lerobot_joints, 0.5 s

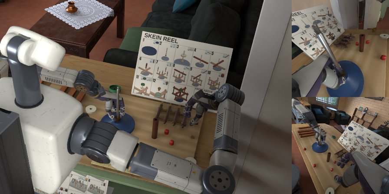R joints 22 76 -7 101 111 -79 -17, 456 -379 931, -21 27 -94, 79 62 0, 30, tips 14 24 125, 24 69 126, 7 69 125, -10 40 66, -22 39 59. L joints 71 29 -91 105 52 -47 63, 492 -61 776, -19 -31 -93, -86 51 1, 8, tips 16 -31 124, 15 -64 125, 6 -44 68, -10 -40 60, -21 -40 55. Torso joints 591. Base. Camera -631 -614 1928, 72 28 -64, 40 -92 6
{"right_j1.pos": 21.6, "right_j2.pos": 76.5, "right_j3.pos": -7.4, "right_j4.pos": 100.6, "right_j5.pos": 110.9, "right_j6.pos": -78.6, "right_j7.pos": -17.4, "right_grip.pos": 31, "right_thumb_x.pos": 14.5, "right_thumb_y.pos": 24.5, "right_thumb_z.pos": 124.7, "right_index_x.pos": 23.7, "right_index_y.pos": 69.1, "right_index_z.pos": 125.5, "right_middle_x.pos": 6.7, "right_middle_y.pos": 69.5, "right_middle_z.pos": 125.3, "right_ring_x.pos": -10.1, "right_ring_y.pos": 40.2, "right_ring_z.pos": 66.0, "right_little_x.pos": -21.5, "right_little_y.pos": 38.8, "right_little_z.pos": 59.5, "left_j1.pos": 70.8, "left_j2.pos": 28.6, "left_j3.pos": -90.9, "left_j4.pos": 105.4, "left_j5.pos": 51.9, "left_j6.pos": -47.2, "left_j7.pos": 62.6, "left_grip.pos": 8, "left_thumb_x.pos": 15.7, "left_thumb_y.pos": -30.7, "left_thumb_z.pos": 124.0, "left_index_x.pos": 15.4, "left_index_y.pos": -63.9, "left_index_z.pos": 125.1, "left_middle_x.pos": 6.3, "left_middle_y.pos": -43.6, "left_middle_z.pos": 68.1, "left_ring_x.pos": -9.6, "left_ring_y.pos": -39.9, "left_ring_z.pos": 60.1, "left_little_x.pos": -20.9, "left_little_y.pos": -39.7, "left_little_z.pos": 54.7, "t1.pos": 590.6, "forward.pos": 0.0, "left.pos": 0.0, "turn_left.pos": 0.0}

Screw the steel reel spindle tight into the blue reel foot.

{"right_j1.pos": 21.6, "right_j2.pos": 76.4, "right_j3.pos": -7.5, "right_j4.pos": 100.6, "right_j5.pos": 110.9, "right_j6.pos": -78.6, "right_j7.pos": -17.4, "right_grip.pos": 31, "right_thumb_x.pos": 14.6, "right_thumb_y.pos": 24.5, "right_thumb_z.pos": 124.7, "right_index_x.pos": 23.7, "right_index_y.pos": 69.8, "right_index_z.pos": 125.4, "right_middle_x.pos": 6.7, "right_middle_y.pos": 69.4, "right_middle_z.pos": 125.3, "right_ring_x.pos": -10.2, "right_ring_y.pos": 40.3, "right_ring_z.pos": 66.4, "right_little_x.pos": -20.7, "right_little_y.pos": 38.6, "right_little_z.pos": 59.7, "left_j1.pos": 74.0, "left_j2.pos": 22.8, "left_j3.pos": -90.8, "left_j4.pos": 84.8, "left_j5.pos": 104.6, "left_j6.pos": -48.7, "left_j7.pos": -12.0, "left_grip.pos": 0, "left_thumb_x.pos": 15.7, "left_thumb_y.pos": -41.4, "left_thumb_z.pos": 121.0, "left_index_x.pos": 17.1, "left_index_y.pos": -51.8, "left_index_z.pos": 121.5, "left_middle_x.pos": 6.3, "left_middle_y.pos": -44.1, "left_middle_z.pos": 64.1, "left_ring_x.pos": -9.5, "left_ring_y.pos": -41.0, "left_ring_z.pos": 56.4, "left_little_x.pos": -21.2, "left_little_y.pos": -41.0, "left_little_z.pos": 51.1, "t1.pos": 591.3, "forward.pos": 0.0, "left.pos": 0.1, "turn_left.pos": 0.0}
